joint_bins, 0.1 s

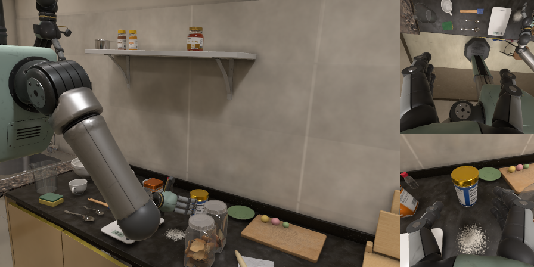R joints 9 35 -59 96 47 -34 125, 590 -221 928, 92 -9 -39, -10 -99 0, 96, tips 0 -57 145, 23 56 147, 0 56 147, -23 56 147. L joints -1 147 44 118 -80 66 -120, 351 236 1463, 0 0 -100, 0 -100 0, 126, tips 0 76 145, 23 -74 147, 0 -74 147, -23 -74 147. Torso joints 904. Camera -332 -863 1488, 83 51 -23, 53 -85 4

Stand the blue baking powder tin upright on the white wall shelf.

129 127 129 125 126 130 129 195 128 128 128 128 128 128 128 128 128 128 128 128 128 128 128 128 128 128 128 255 128 128 128 128 128 128 128 128 128 128 128 128 128
